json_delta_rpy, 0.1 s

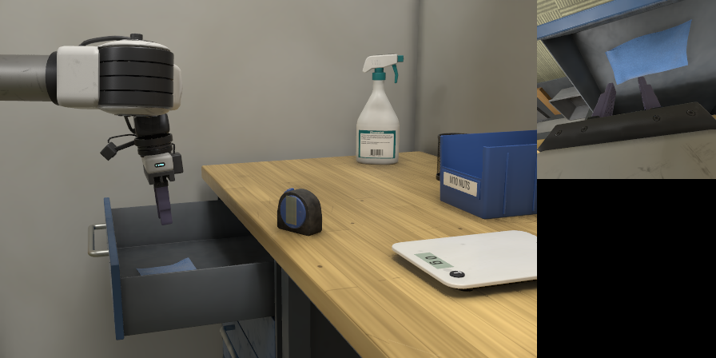R 632 205 169, 9 -1 -100, 0 100 -1, 40. Camera 514 -952 476, 26 94 -21, 96 -27 -2

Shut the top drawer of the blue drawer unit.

{"arm": {"position": {"x": -22.2, "y": 12.0, "z": 1.3}, "rotation": {"roll": -0.5, "pitch": -4.4, "yaw": 0.0}}}
